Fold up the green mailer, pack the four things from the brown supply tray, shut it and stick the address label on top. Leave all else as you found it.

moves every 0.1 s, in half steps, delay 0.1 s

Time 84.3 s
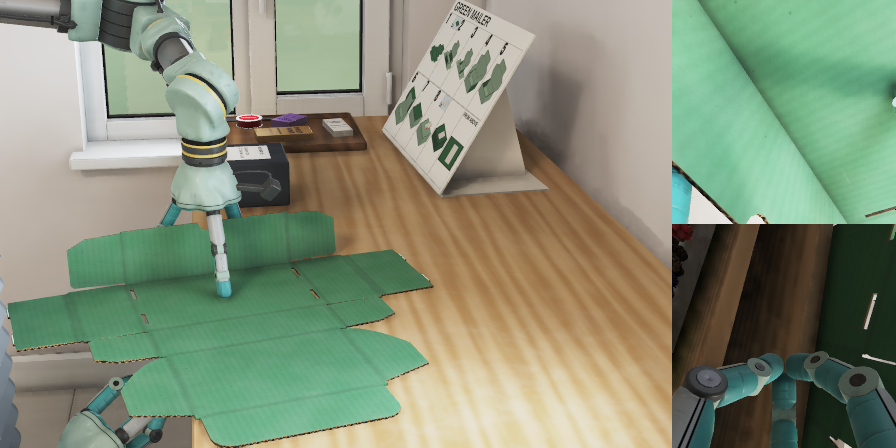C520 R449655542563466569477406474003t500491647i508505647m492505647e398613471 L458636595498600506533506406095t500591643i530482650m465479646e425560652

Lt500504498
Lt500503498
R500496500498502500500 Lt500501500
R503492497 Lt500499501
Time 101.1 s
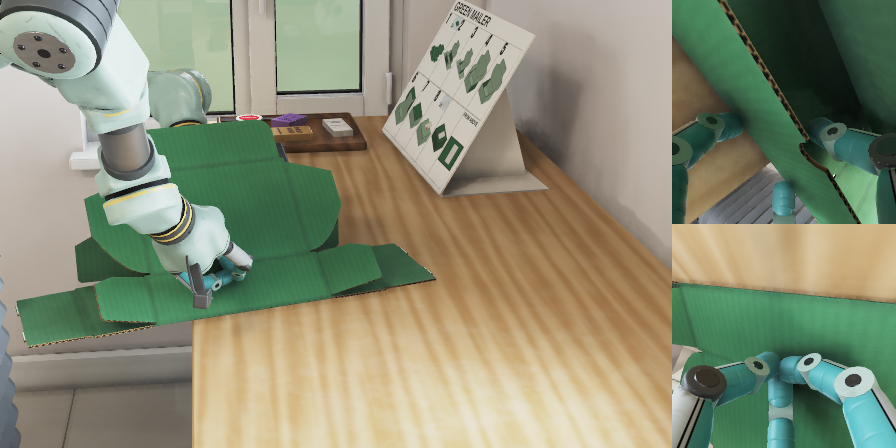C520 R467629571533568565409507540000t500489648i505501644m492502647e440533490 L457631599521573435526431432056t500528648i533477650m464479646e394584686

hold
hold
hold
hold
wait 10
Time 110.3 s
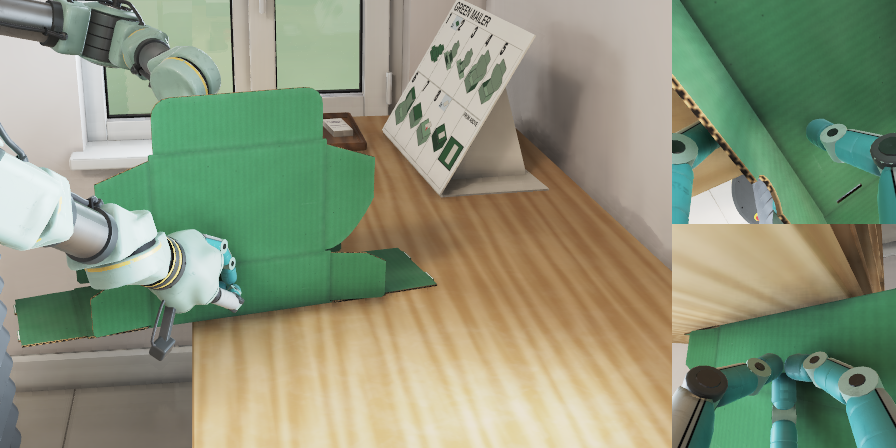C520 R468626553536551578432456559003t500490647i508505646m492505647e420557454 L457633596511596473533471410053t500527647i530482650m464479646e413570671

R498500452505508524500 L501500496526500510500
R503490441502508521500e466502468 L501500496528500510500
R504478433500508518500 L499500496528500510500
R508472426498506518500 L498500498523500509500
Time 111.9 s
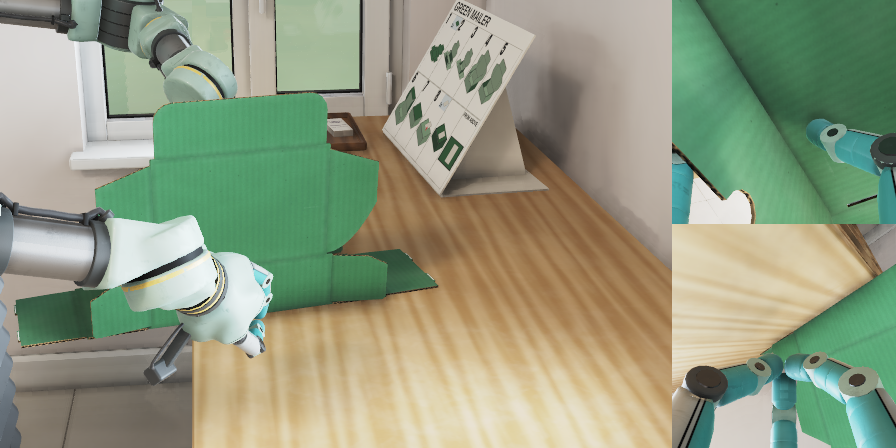C520 R479618512525558577460433563003t500490647i508505646m492505647e403560440 L458633595500600501534501406052t500527647i530482650m464479646e423561656

hold
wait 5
R496496501
hold
hold
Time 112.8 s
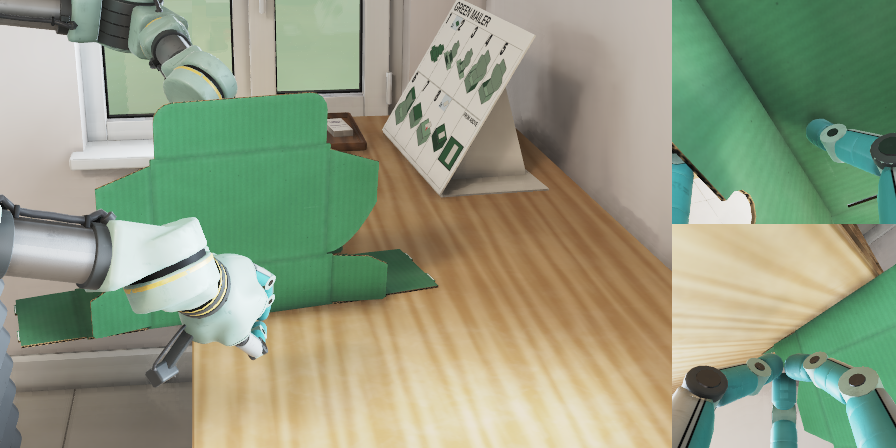C520 R479618512525558577460433563003t500490647i508505646m492505647e403560440 L458634596500600501534501406052t500527647i530482650m464479646e423561656

hold
Lt500494501
Lt500492500
Lt500487496
Lt500485494
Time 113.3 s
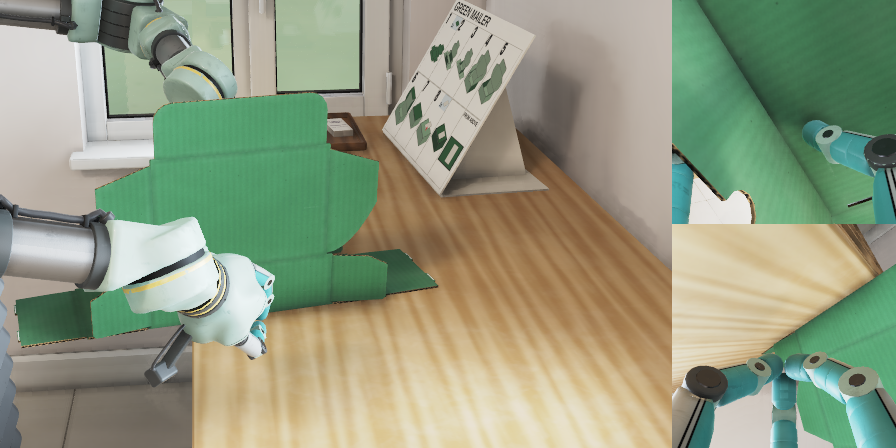C520 R479618512525558577460433563003t500490647i508505646m492505647e403560440 L458634596500600501534501406049t500522647i530482650m464479646e423561656

Lt500486494
Lt500489495
Lt500490495
Lt500490495
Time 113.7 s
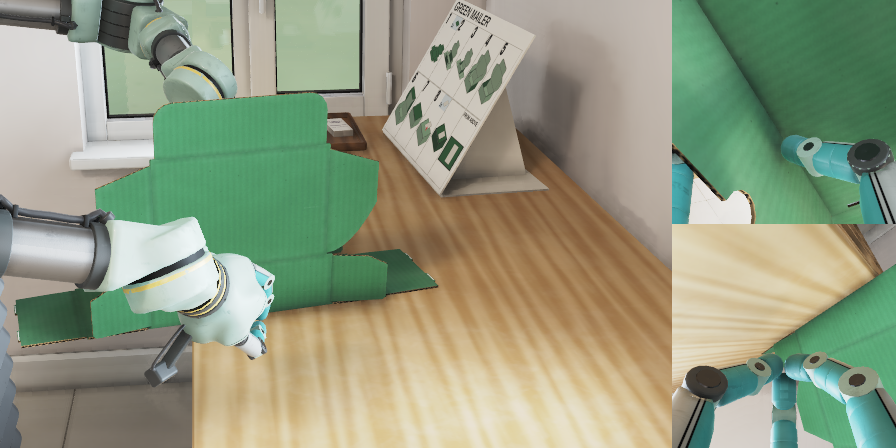C520 R479618512525558577460433563003t500490647i508505646m492505647e403560440 L458634596500600501534501406038t500505640i530482650m464479646e423561656

Lt500491496
Lt500492497
Lt500493498
Lt500489492
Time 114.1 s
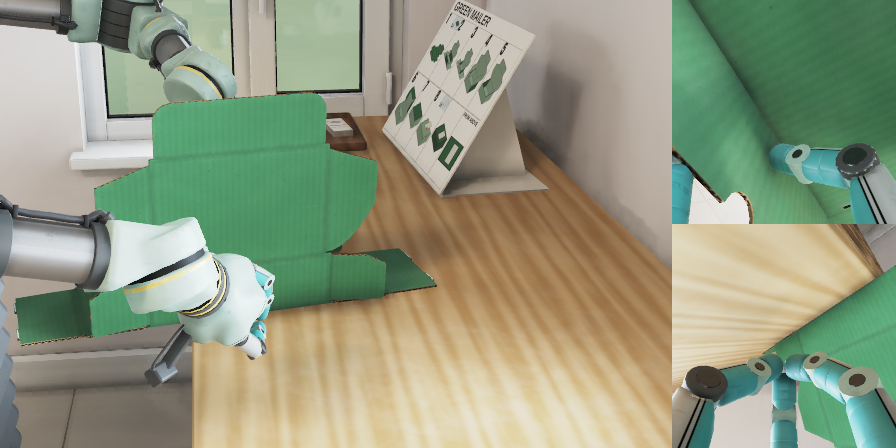C520 R479618511525558577460433563003t500490647i508505646m492505647e403560440 L458634595500600500534500406037t500496638i530482650m464479646e423561656

Lt500488492m499501501
Lt500490493i500502500m499502501
Li499504500m499505501
L496498501500498500500
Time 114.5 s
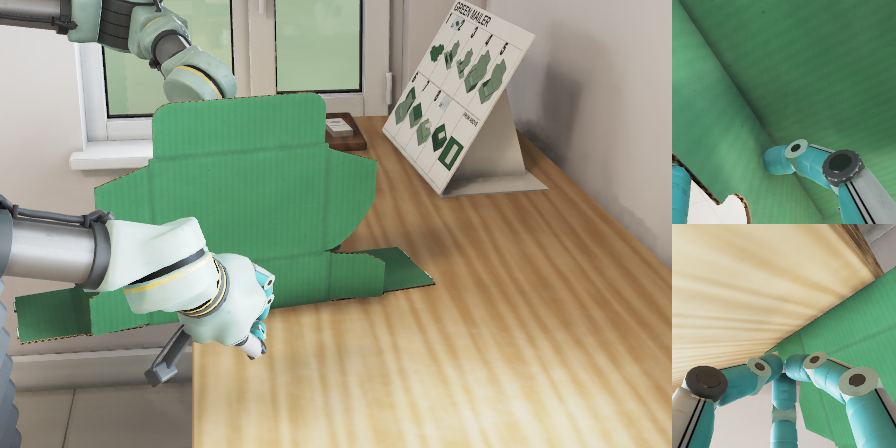C520 R479618512525558577460433563003t500490647i508505646m492505647e403560440 L458634595500600500534500406042t500492637i530479650m464477647e423561656

L494500499500496500500
L491500496500490500500
L487500493500484500500
L483500492500478500500
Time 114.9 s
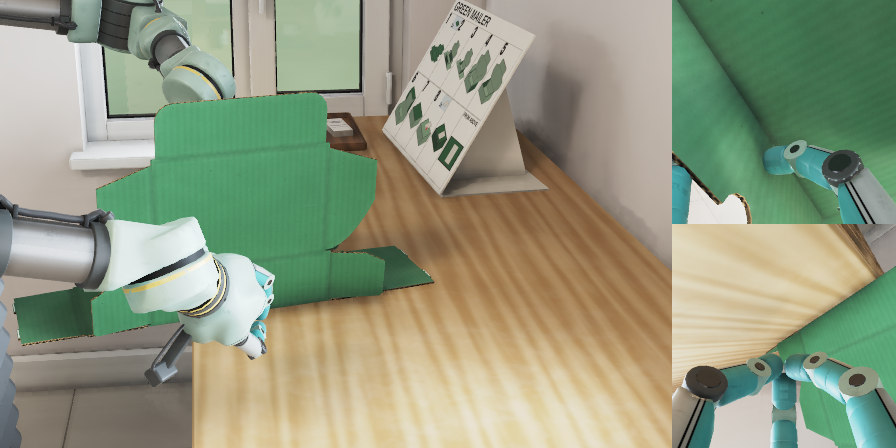C520 R479618512525558577460433563003t500490647i508505646m492505647e403560440 L457634595500600500537500407043t500492637i530479650m463477648e423561656

L480500489500474500500
L480500489500472500500
L480500487500472500500
L480500489500472500500
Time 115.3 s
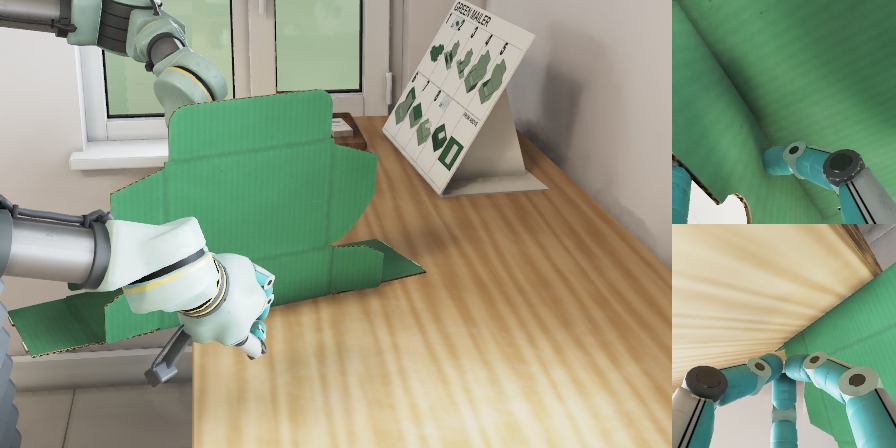C520 R479618512525558577460433563003t500490647i508505646m492505647e403560440 L454634593500600500550500413043t500492637i530479650m463477648e423563656

L480500489500472500500
L480500489500472500500
L482500490500472500500
L484500488500472500500
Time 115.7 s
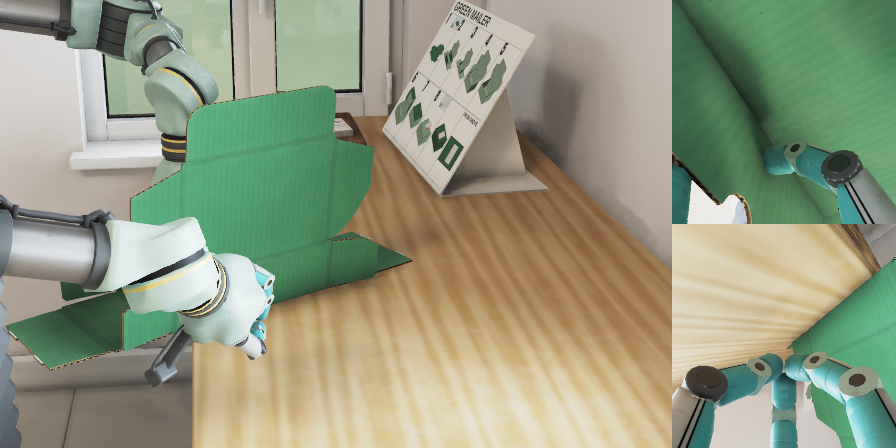C520 R479618512525558577460433563003t500490647i508505646m492505647e403560440 L452634591500600500563500422043t500492637i530479650m463477648e423564655

L484498488500472500500
L485498486500472500500
L485498484500472500500
L485500484500472500500
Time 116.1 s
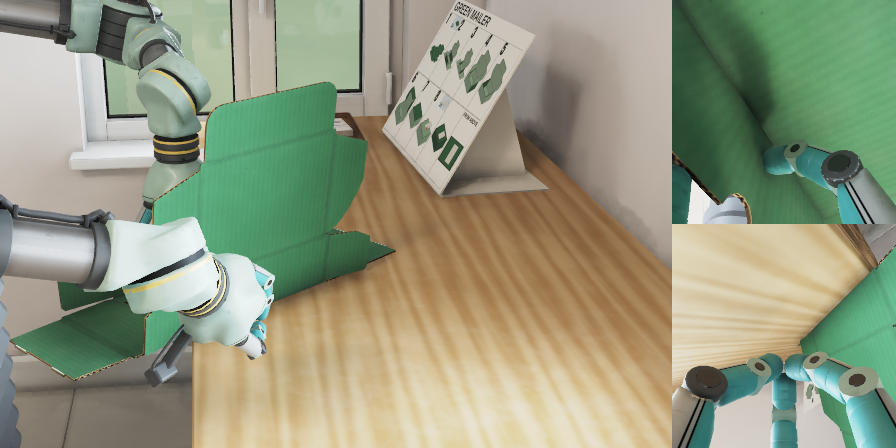C520 R479618512525558577460433563003t500490647i508505646m492505647e403560440 L450634589500600500574500433043t500492637i530479650m463477648e423566654

L485500484500472500500
L487500485500474500500
L487500485500474500500
L487500485500472500500
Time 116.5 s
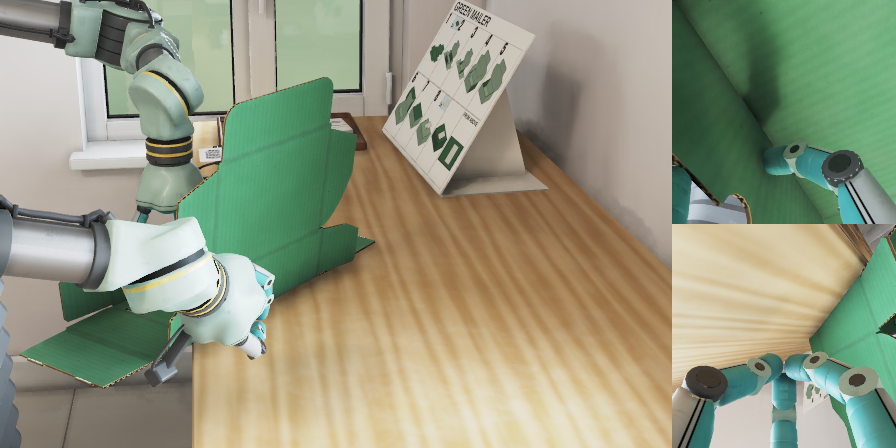C520 R479618512525558577460433563003t500490647i508505646m492505647e403560440 L448634587500600500584501445043t500492637i530479650m463477648e423568652

L489500483500472500500
L489500483500472500500
L491498484500472500500
L491498484500472500500
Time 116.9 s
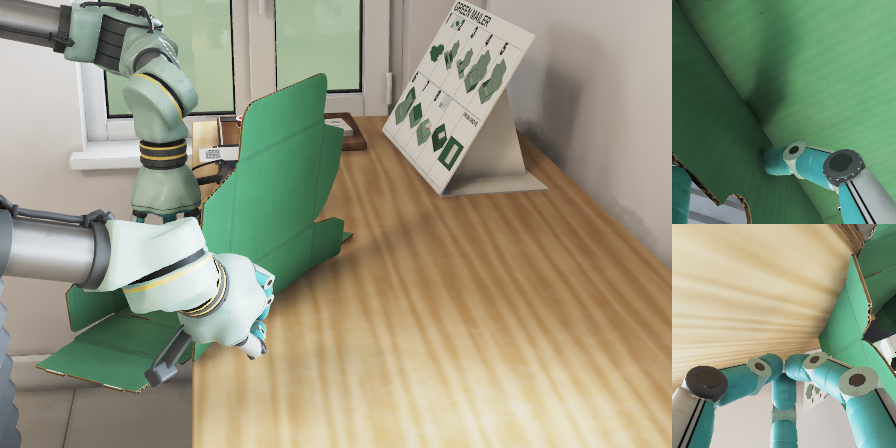C520 R479618512525558577460433563003t500490647i508505646m492505647e403560440 L446634584500600501591501459043t500492637i530479650m463477648e424569650

L491498484500474500500
L491498484500474500500
L489498483500474500500
L492498482500472498500
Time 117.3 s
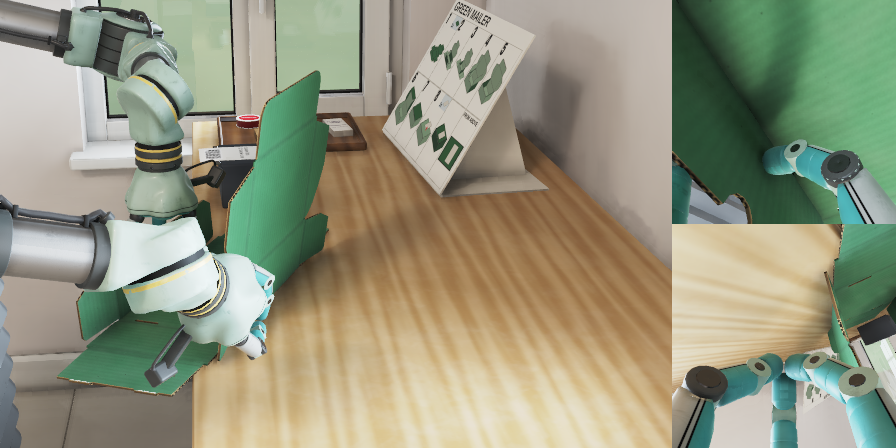C520 R479618512525558577460433563003t500490647i508505646m492505647e403560440 L445634581499600501596501473043t500492637i530479650m463477648e424571648

L494498482500472498500
L495498485500472498500
L497498485498472500500
L497498485500474500500
